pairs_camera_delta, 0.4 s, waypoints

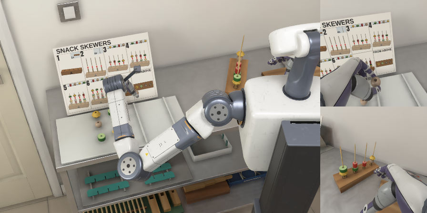R 511 -154 1747, -47 65 60, -30 -75 59, 96, tips 15 -12 123, 21 106 124, 4 106 125, -13 107 122, -28 104 102. L -108 -60 1680, 47 48 74, 41 62 -66, 11, tips 15 -28 124, 16 -64 125, 7 -44 66, -10 -42 59, -22 -40 54. Base. Camera 1261, -1 -72 -69

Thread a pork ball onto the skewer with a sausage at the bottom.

R: position x=+0 y=+0 z=+0 | L: position x=+73 y=-40 z=+25 rotation rx=+0.4 ry=+3.3 rz=+3.3 grip=-11 thumb thumb_x=+0 thumb_y=-6 thumb_z=-1 index index_x=+1 index_y=+6 index_z=-1 middle middle_x=+0 middle_y=+0 middle_z=+0 ring ring_x=+0 ring_y=+1 ring_z=+1 little little_x=+0 little_y=+0 little_z=+0 | base forward=+0 left=+0 turn_left=+0.0
